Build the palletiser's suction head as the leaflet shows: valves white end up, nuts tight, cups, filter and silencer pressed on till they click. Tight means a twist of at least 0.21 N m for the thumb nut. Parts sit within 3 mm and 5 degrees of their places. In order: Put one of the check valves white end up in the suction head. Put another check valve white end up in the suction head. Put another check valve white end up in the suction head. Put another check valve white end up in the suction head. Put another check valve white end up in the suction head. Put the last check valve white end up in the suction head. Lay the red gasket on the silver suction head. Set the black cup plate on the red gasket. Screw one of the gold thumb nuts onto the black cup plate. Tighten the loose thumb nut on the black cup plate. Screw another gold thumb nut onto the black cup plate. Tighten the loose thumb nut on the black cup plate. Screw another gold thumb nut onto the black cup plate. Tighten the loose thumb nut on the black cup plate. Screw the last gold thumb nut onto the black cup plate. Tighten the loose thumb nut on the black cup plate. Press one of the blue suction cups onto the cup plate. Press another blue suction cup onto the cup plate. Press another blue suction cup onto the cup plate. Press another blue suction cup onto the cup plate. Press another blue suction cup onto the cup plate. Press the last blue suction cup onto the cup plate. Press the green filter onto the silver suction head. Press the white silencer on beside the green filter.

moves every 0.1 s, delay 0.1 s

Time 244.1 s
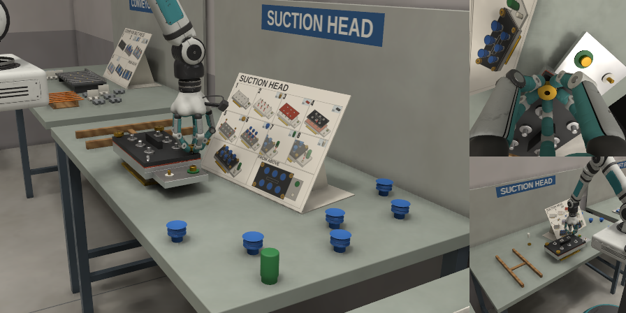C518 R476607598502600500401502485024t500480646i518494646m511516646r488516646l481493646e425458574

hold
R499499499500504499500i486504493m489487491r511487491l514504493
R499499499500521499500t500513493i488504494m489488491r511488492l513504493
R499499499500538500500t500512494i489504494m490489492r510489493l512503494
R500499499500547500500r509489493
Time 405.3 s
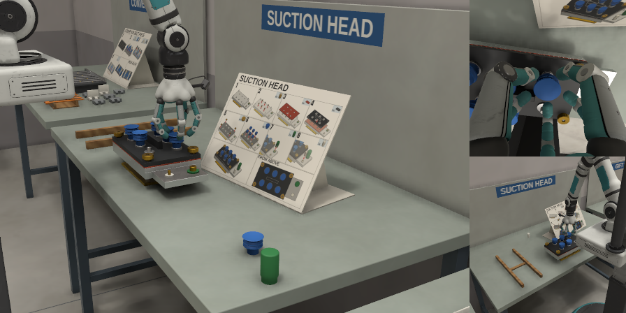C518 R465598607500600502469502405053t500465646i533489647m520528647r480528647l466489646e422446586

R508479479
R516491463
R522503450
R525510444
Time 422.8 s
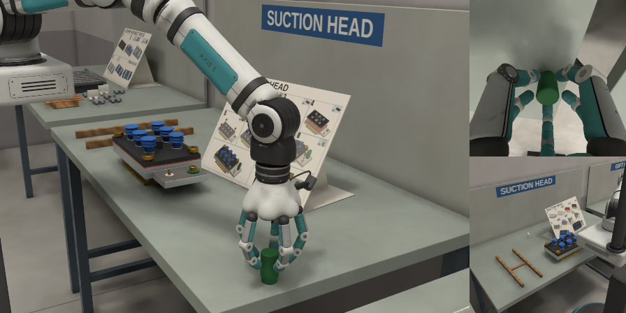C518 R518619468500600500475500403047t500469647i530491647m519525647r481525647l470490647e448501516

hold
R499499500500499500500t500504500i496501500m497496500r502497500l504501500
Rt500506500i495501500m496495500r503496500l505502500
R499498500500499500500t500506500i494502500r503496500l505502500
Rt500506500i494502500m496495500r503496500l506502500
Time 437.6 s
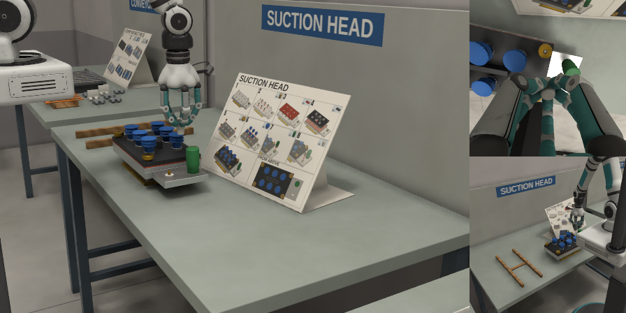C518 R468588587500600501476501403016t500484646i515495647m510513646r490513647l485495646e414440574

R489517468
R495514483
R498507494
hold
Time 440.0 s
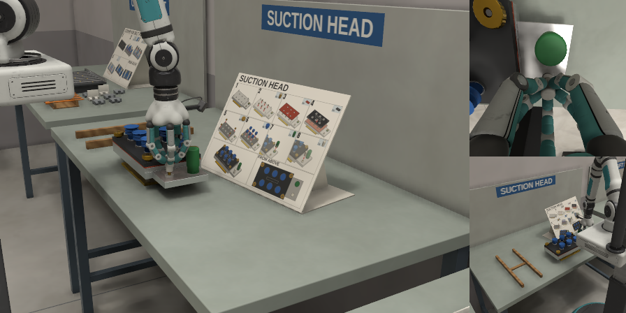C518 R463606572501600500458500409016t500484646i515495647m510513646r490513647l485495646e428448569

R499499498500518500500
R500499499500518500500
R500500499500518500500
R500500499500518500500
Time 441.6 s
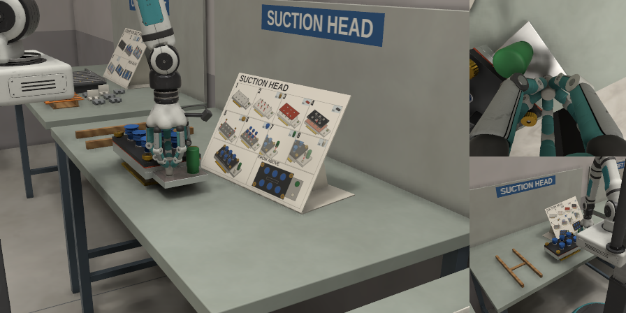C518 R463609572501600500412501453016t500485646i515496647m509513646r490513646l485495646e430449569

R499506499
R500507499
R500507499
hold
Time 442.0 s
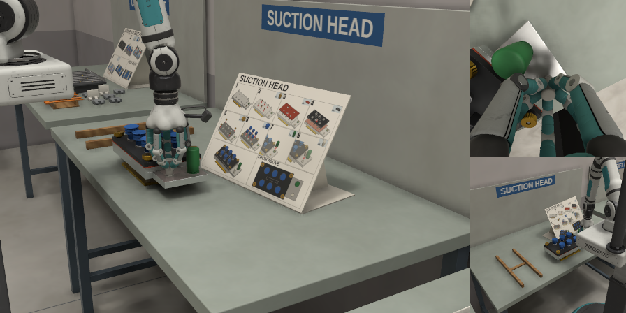C518 R463609572501600500412501453016t500485646i515496646m509513646r490513646l485495646e431450569

hold
R500503499
R500500499
R500498499
R500496499
hold
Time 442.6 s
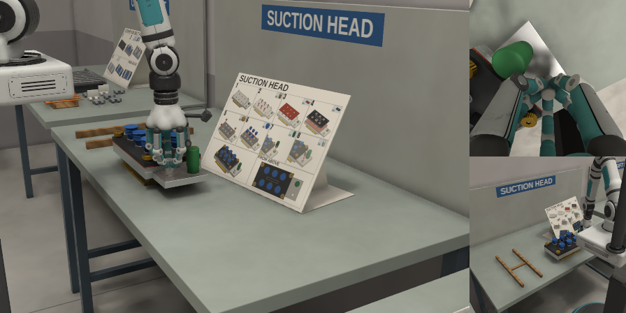C518 R463609572501600500412501453016t500485646i515496647m509513646r490513646l485495646e430449569

hold
R500496499t500508496i488504493m493490494r508490493l511504494
Rt500499500i499500500m500499500r500499500l501500500
R500496499i501500500m500501500r500501500l499500500
Rm500500499
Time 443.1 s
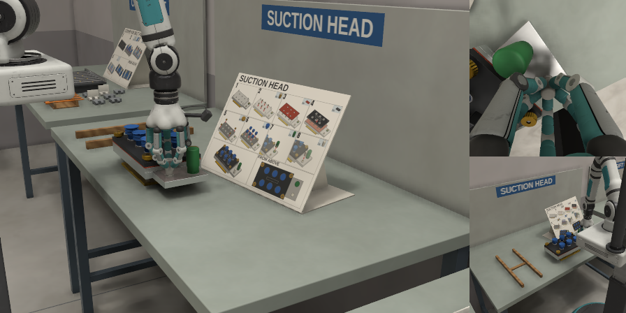C518 R463608572501600500412501453020t500483646i516495647m510515647r489515648l483495647e430449569

Rt500500499i501500499m500500499r500500499l500500499
Rt500499500m501500500r500500499l500500499
Rt500495500i505498500m503504500r498503499l497498499
Rt500494500i507497500m505505499r497505498l494498499
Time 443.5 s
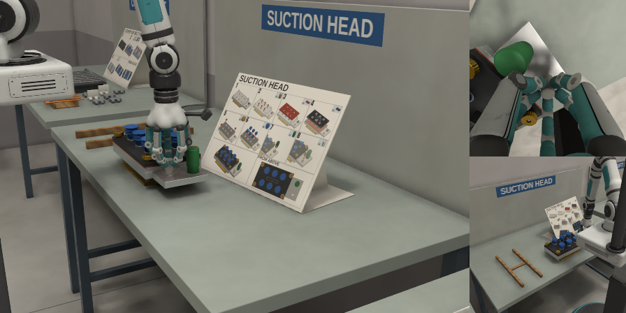C518 R463608572501600500412501453022t500482646i517495646m511516647r488516647l482494646e429449569

Rt500495500m503504500r497504499l494498500
R499498500t500498500i502499500m501501500r499501500l498499500
R499491500t500495501i503499500m501502501r498502501l497499501
R499481500t500492501i506498500m503505501r497504501l495498501
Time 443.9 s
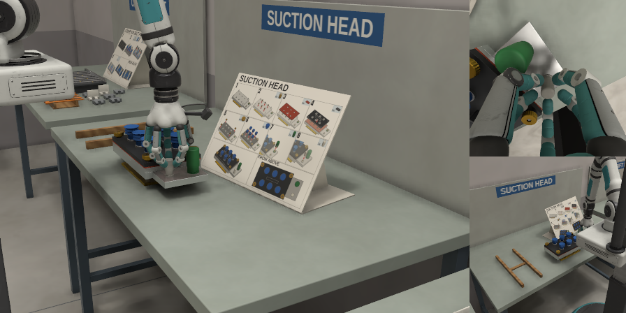C518 R463607572501600500412501453032t500477646i523493646m514520646r486520646l477492646e429448569

R498468502t500490500i509497500m505507500r495507500l491497500
R496457507t500490500i510496500m507509500r494509500l490497500
R494452516t500490500i511496500m507509500r493509500l489497500
R494453524500500501500t500489500i511496500m507510500r493510500l489496500
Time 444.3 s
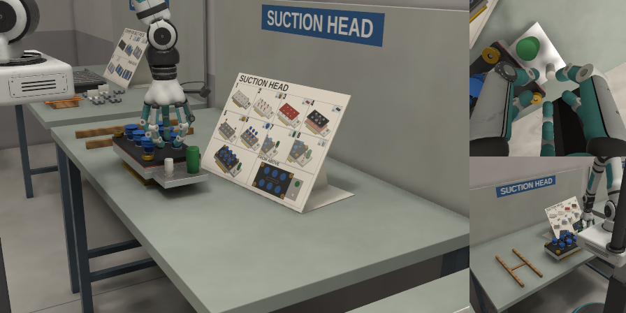C518 R462592575502600500412501453052t500465646i532489646m520527647r480527647l468490646e416440569

R494457528t500489500i511497500m507510500r493510500l488496500
R495462528t500489500i511497500m507510500r493510500l488496500
R496471523501499502500t500489500i511497500m507509500r493509500l489496500
R497480516t500489500i511496500m507509500r493509500l489497500
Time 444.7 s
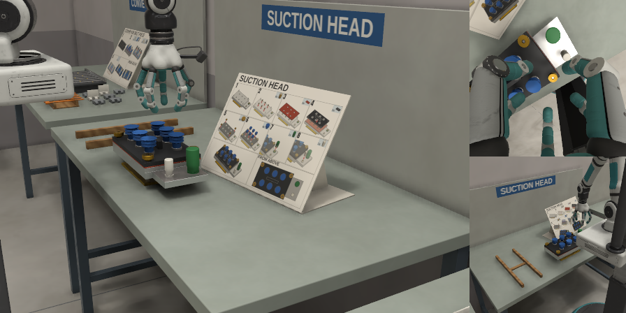C518 R459572588500600500412500453084t500450647i547485646m529540647r471540647l453484646e395433570

R499489508i508497500
R500496502500499500500m503504500r497504500
Rl498499500
hold
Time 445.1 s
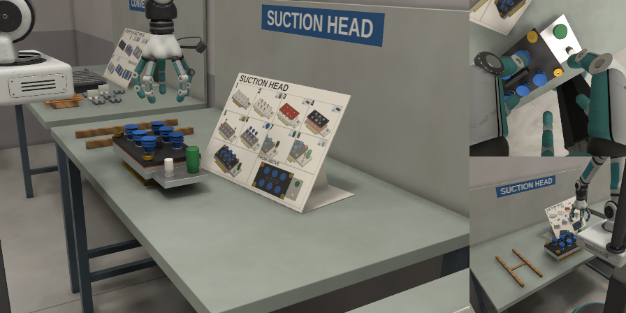C518 R459570590500600500412500452099t500442647i554482646m534546647r466546647l445483646e393432570

hold
hold
hold
hold
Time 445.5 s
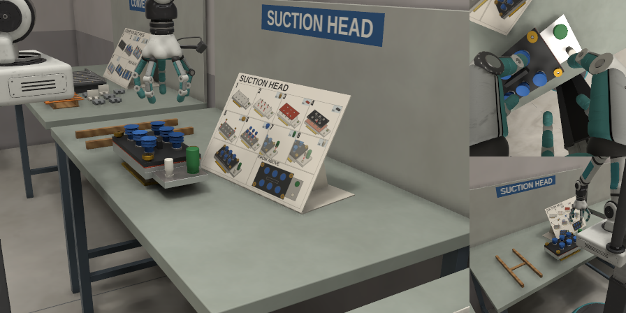C518 R459570590500600500412500452099t500442647i555482646m534546647r466547647l445482646e393432570

hold
hold
hold
hold
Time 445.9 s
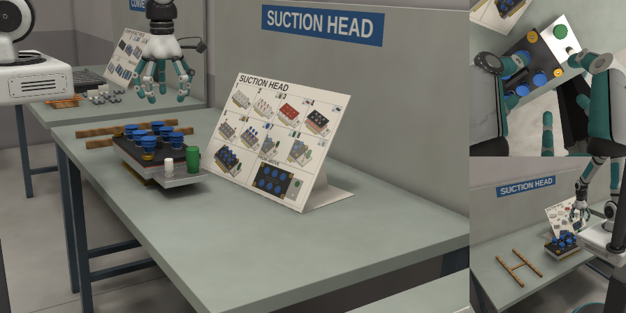C518 R459570590500600500412500452099t500442647i555482646m534547647r466547647l445482646e393432570

done
